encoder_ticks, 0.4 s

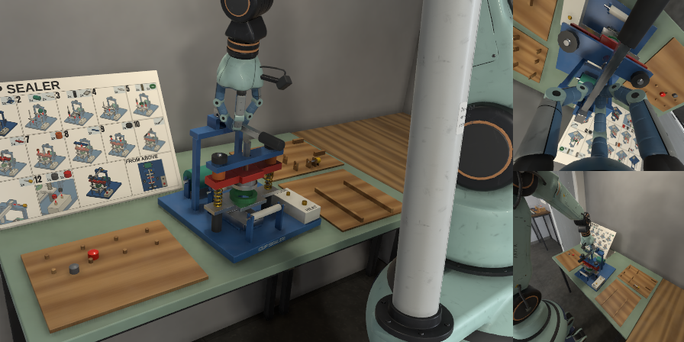R joints -17 12 113 -13 42 -65, 432 108 236, 14 -7 -99, -1 100 -7, 6, tips 0 -17 147, 7 6 143, -4 6 144. Torso joints 280. Base. Camera -325 650 571, 71 -57 -43, -60 -80 7
1849,2180,3337,1903,2523,1311,6,0,-17,147,7,6,143,-4,6,144,280,0,0,2048

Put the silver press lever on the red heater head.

1851,2189,3343,1900,2509,1313,0,0,0,138,-6,-4,133,11,-6,132,280,0,0,2048
